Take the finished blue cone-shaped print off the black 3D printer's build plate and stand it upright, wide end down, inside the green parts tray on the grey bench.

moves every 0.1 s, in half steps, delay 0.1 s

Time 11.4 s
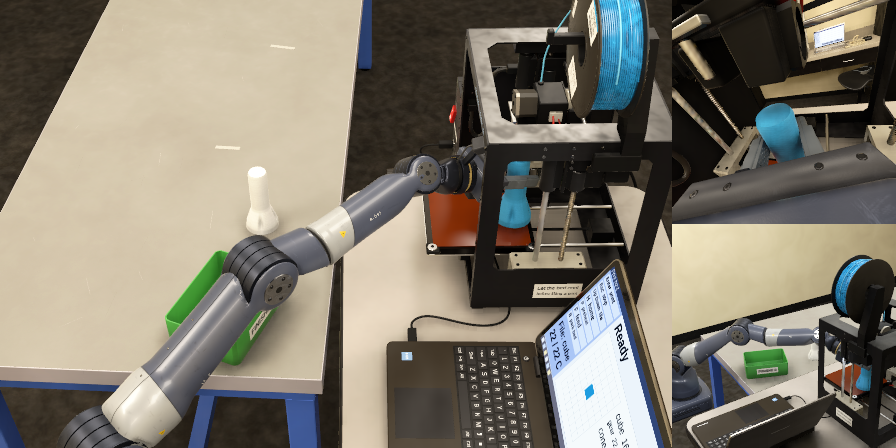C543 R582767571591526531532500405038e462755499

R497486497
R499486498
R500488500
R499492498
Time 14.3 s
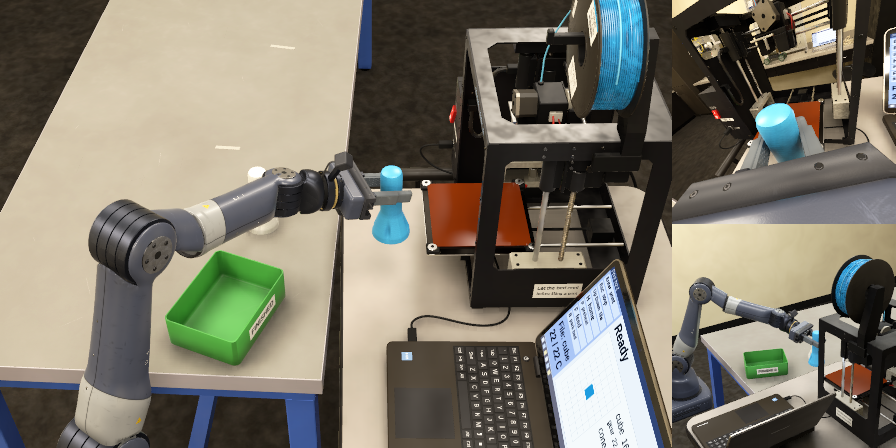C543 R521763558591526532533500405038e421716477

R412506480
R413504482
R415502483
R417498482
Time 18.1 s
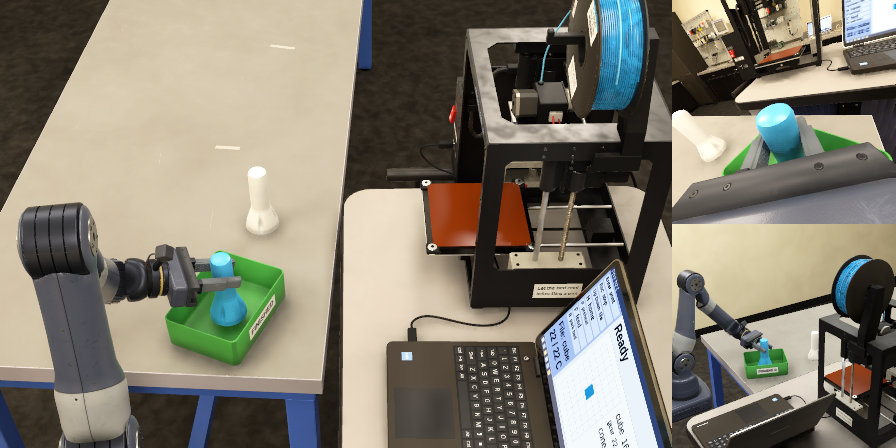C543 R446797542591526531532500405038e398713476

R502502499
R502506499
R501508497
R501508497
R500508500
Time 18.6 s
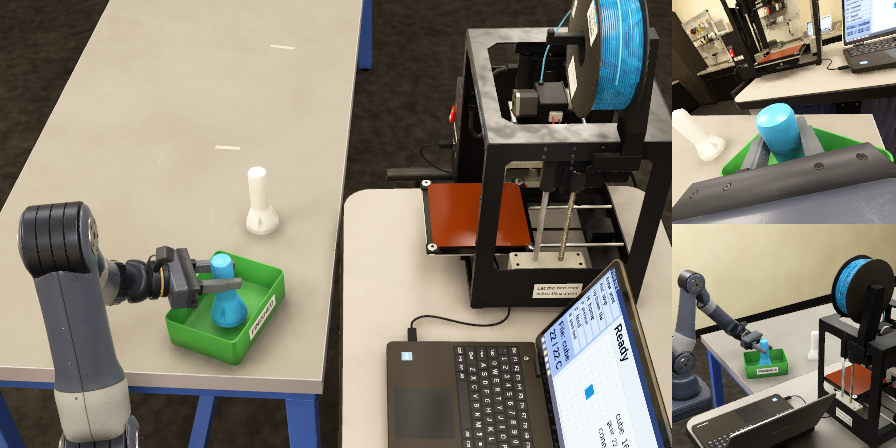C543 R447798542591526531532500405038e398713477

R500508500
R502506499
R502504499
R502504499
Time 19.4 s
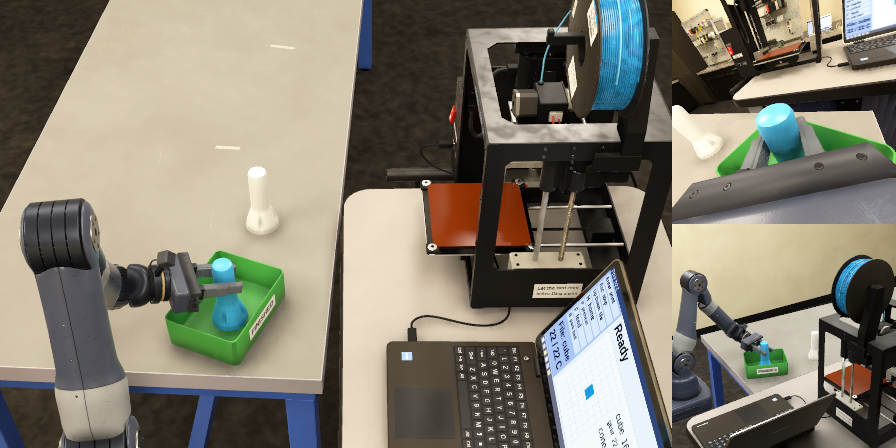C543 R447801542591526531532500405038e397714480

R501504497
hold
R500500500
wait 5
R502500499500500500540
R502500499500500500540
R502500499500500500540
R500500500499500498540
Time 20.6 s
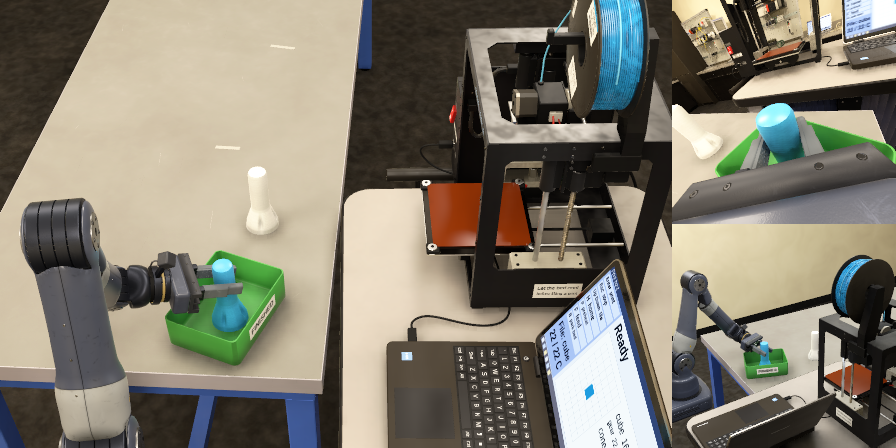C543 R447801542591526531532500405038e397714480

R500500500499500498540
R502498499500500500537
R502498499
hold
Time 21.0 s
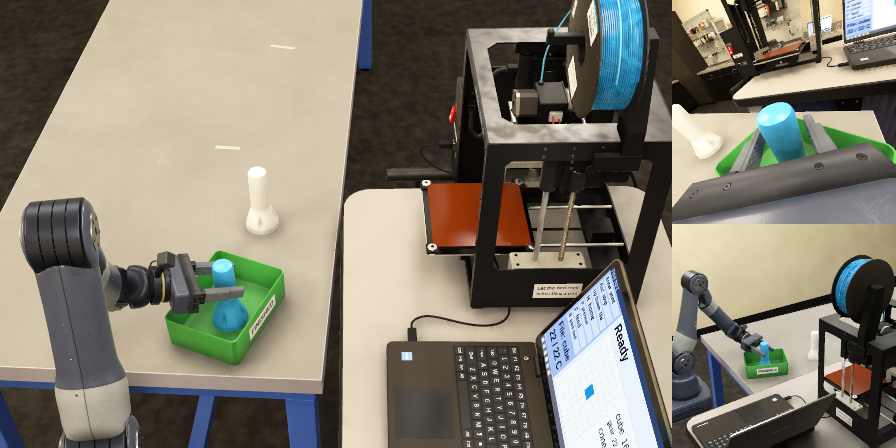C543 R447801542591526531532500405061e397714480

hold
hold
R499498498500500500512
R497496499
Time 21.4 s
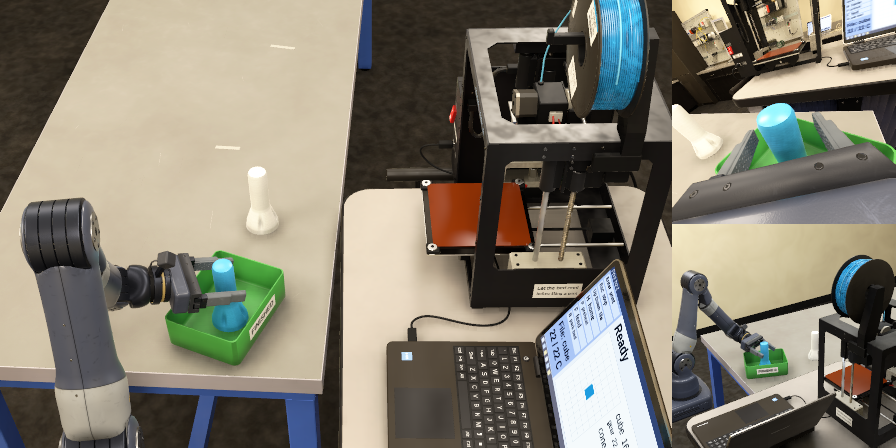C543 R447801542591526531532500405080e397714480

R495490498500500500508
R490478496
R484468492500500500507
R477460490
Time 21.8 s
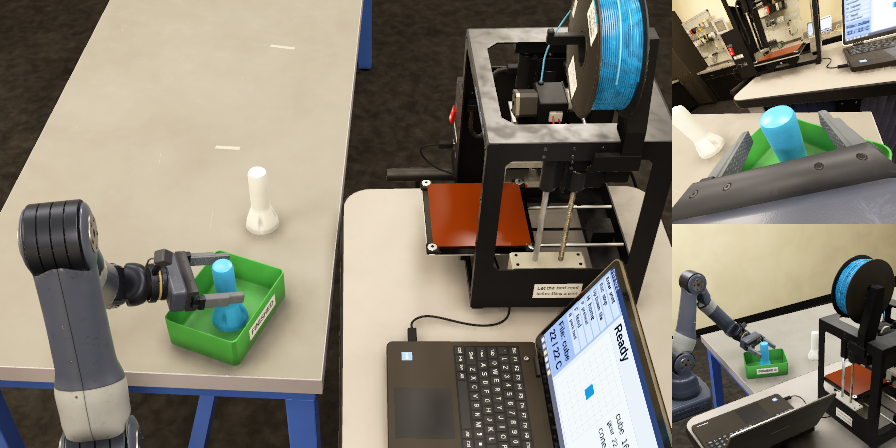C543 R445799541591526531533500405096e397713477

R473458492500500500507
R473454492
R474452489
R471454488
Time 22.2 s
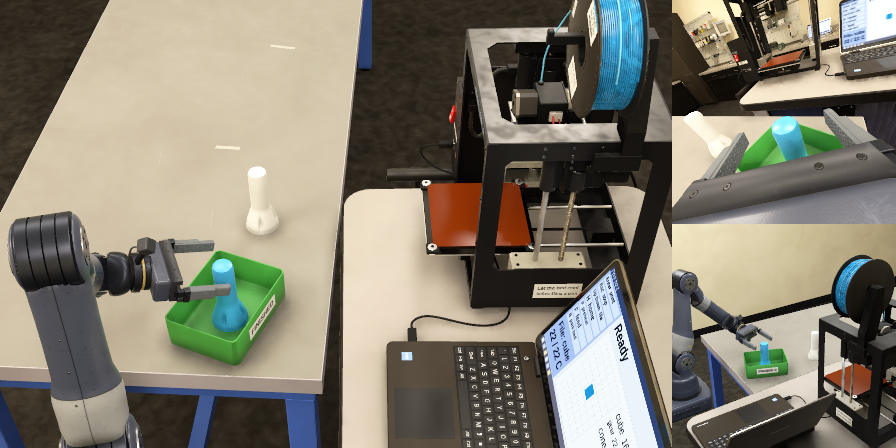C543 R439790539591526531533500405110e397711467

R469456487
R469456489
R473458492
R475462493
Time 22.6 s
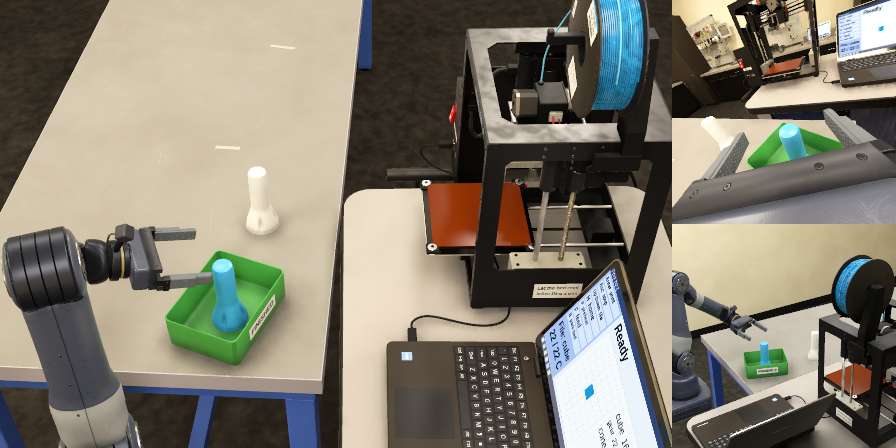C543 R433780537591526531533500405110e398709458

R478466494
R484476493
R494488496
R499494498
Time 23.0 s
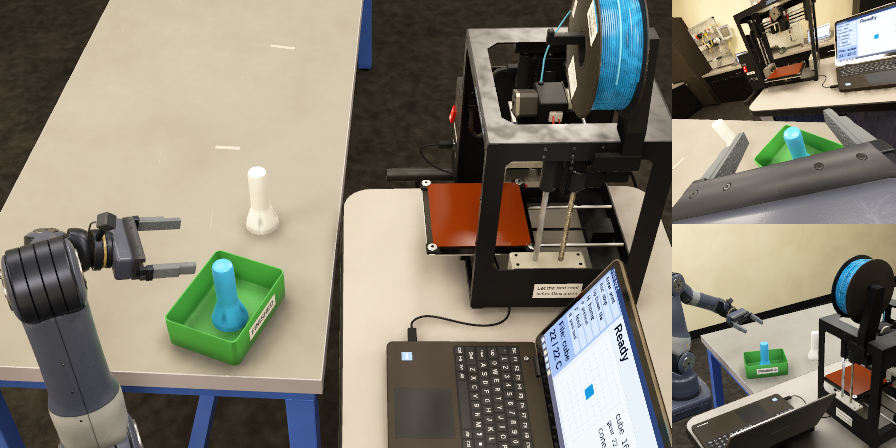C543 R427773535591526531533500405110e399709453

hold
hold
hold
hold
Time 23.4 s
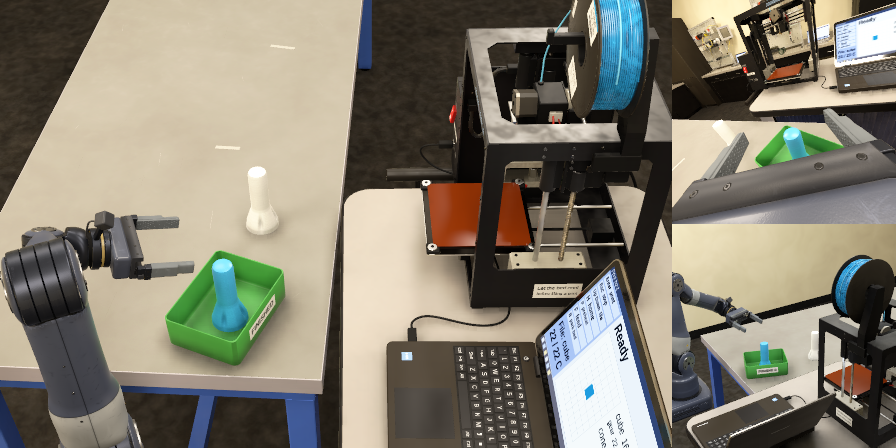C543 R427772535591526531532500405110e399709452

hold
hold
hold
hold
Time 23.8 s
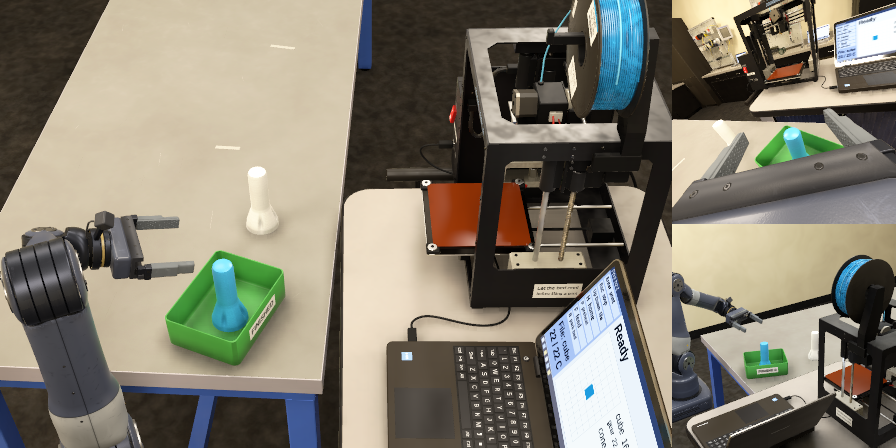C543 R427772535591526531532500405110e399709452

hold
hold
hold
hold
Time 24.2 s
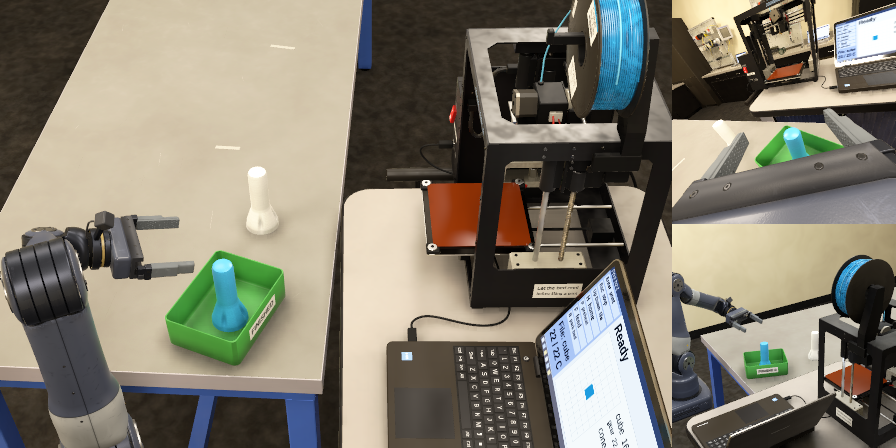C543 R427772535591526531532500405110e399709452

done
